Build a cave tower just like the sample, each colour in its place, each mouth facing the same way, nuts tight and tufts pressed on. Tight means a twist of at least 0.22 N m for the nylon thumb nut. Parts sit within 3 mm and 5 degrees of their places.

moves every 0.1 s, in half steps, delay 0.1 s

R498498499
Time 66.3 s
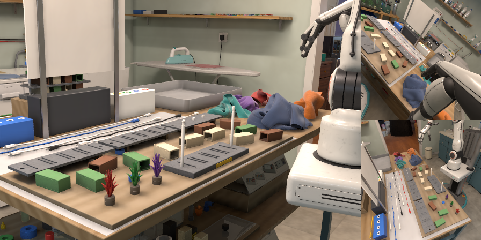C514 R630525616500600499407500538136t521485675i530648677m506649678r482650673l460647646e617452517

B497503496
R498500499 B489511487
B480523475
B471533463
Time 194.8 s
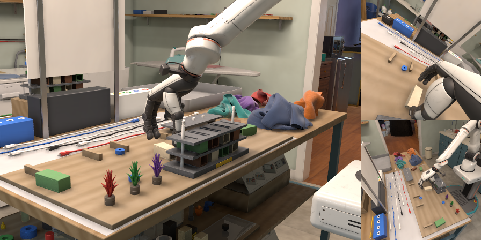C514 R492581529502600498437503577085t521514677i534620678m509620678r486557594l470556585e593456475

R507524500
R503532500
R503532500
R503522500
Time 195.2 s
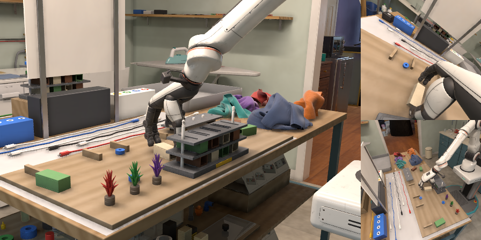C514 R492588529502600498436503577085t521514677i534620678m509620678r486557594l470556585e589457476

R503510500
hold
hold
R502498501t500502500i500497500m500497500
Rt500508500i500492500m500492500
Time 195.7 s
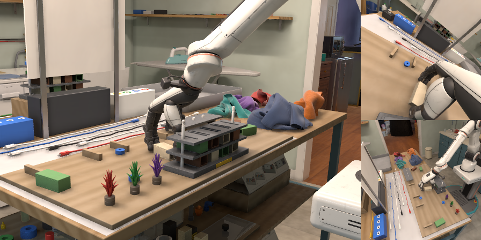C514 R492589529502600498436503577084t521514677i534619678m508619678r486557594l470556585e589458477

Rt500512500i500488500m500488500
Rt500501500i500499500m501500500
Rt500505499i500499499m500499499r500500498l500500498
Rt501510499i500497500m500497499r500500496l501500496
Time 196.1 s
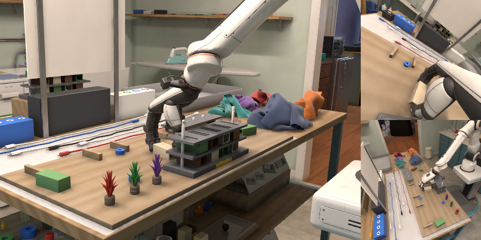C514 R492589529502600498437503577072t521520677i534613678m509613678r486557593l470556584e589458477

R503496500t501512499i499495500m500494499r500500496
R503490500t500511499i499492500m500492499r500500496l501501496
R503482500r500500496l501501496
R503470500t500511499i500492499r500500496
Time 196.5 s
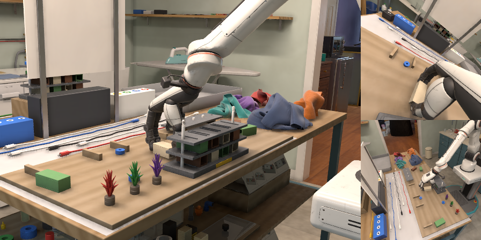C514 R492588529502600498436503577066t521524676i533611678m509611678r486557588l470557579e590457476

R503464500m500493499r500501496l500501497
R501472498r500501496l500501497
hold
Rr499501497l500501497
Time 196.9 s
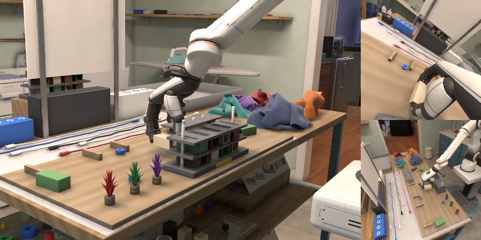C514 R492583529502600498437503577066t521523676i534610678m509611678r487558583l470558575e592456475

R502498501
R502494501
R503474500r500502498l500501499
R505448496
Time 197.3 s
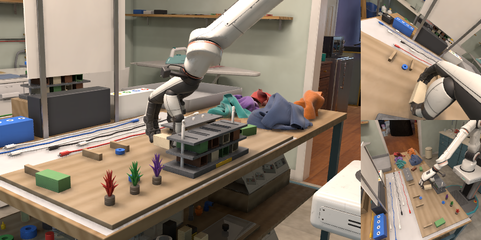C514 R492581529502600498437503577066t521523676i534610678m509611678r486559580l469559573e593456475

R512424487500496503500
R521418475500492500500r499502499
R532434459498488499500
R543460442498484499500
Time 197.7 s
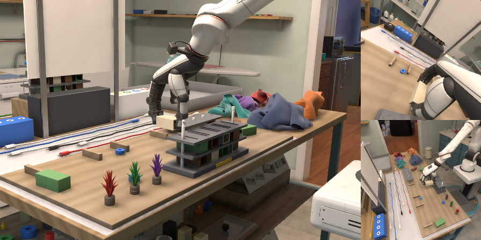C514 R496565524501600498433502574066t521523676i534610678m509611678r485561579l469560572e606452469

R552480429500482500500
R556492424498480499500
R550498432497482498500
R536502452498488499500
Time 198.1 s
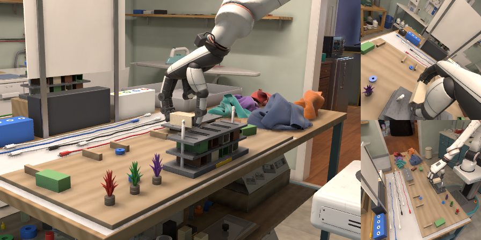C514 R507562509501600499423501564066t521523676i534610678m509610678r485561579l469560572e622450462

R521504471498492499500
R511502486497496498500
hold
hold
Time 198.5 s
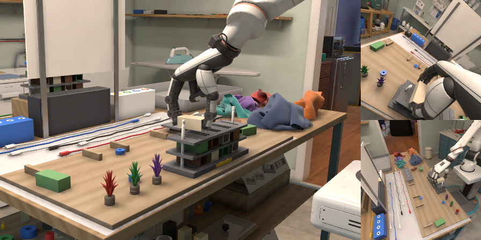C514 R510563505501600499421502561066t521523676i534610678m509610678r485561579l469560572e625450461

R502500501
hold
R503502500
R503510500500498500500
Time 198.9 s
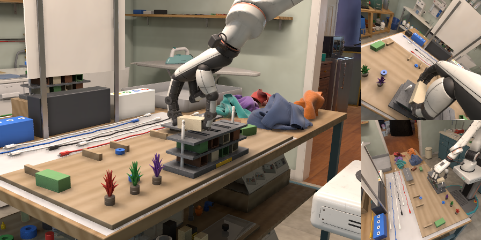C514 R510563505502600498421502561066t521523676i534610678m509610678r485561579l469560572e625450461

R503520500
R502520501
R502514501t501509499i499495499m500495499
R502506501t500503500i500498500m500498500
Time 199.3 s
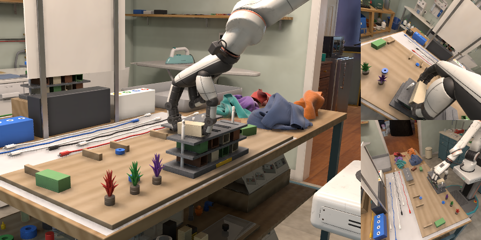C514 R510567504502600498420503560066t521523676i534610678m509610678r485561579l469560572e623450462

Rt500499500i500501500m500501500
Rt500499500i500502500m500502500
Rt500499500i500502500m500502500
Rt500498500i500502500m500502500
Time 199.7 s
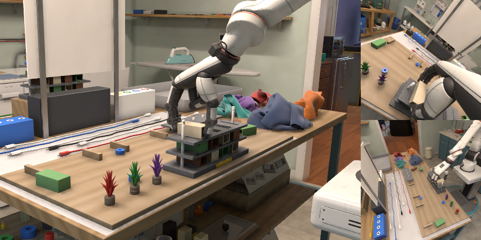C514 R510568505502600498420502560070t521521677i534612678m509613678r485561579l469560572e623450462

Rt500495500i500505500m500505500r500499502l500499502
Rt500490500i500509500m500509500l500500504
Rr500497508l500499505
Rr500498505l501497508
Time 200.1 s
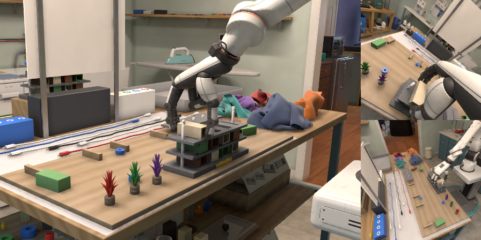C514 R510568505502600498420503560088t521512677i534621678m509621678r486559583l468559576e623450462

Rr501496506
Rr501498505l501499503
Rl501500502
Rr500500503l501500502
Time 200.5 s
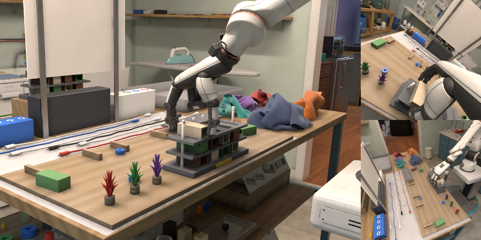C514 R510568505502600498420503560090t521510677i534622678m509622678r487556591l469556582e623450462

Rr499501502
Rr499501502l500499501
hold
R503496500t500503500i500497500m500497500r500501501
R501476498i500498500m500498500l501500500
R497454498t501508500i500496500m500497500r500501498l501501498
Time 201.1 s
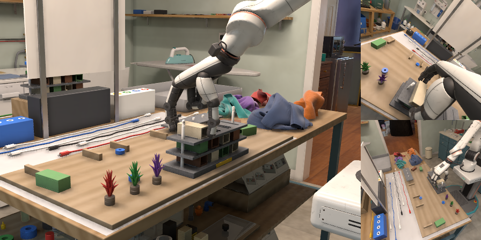C514 R510567504502600498420503560087t521512677i534620678m509620678r486557593l469555584e624450462

R483450493502498501500t500501500i500499500m500499500r500500501l501500500
R467466483r500500501l500500501
R443488473500498500500t500498500
R423510466
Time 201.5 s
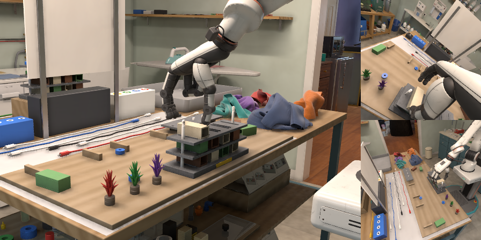C514 R504558502501600499420501560083t521514677i534618678m509619678r486557594l470556584e622450462

R414522462500498500500
R411526459499496502500
R414526459500496503500
R415526460500496503500
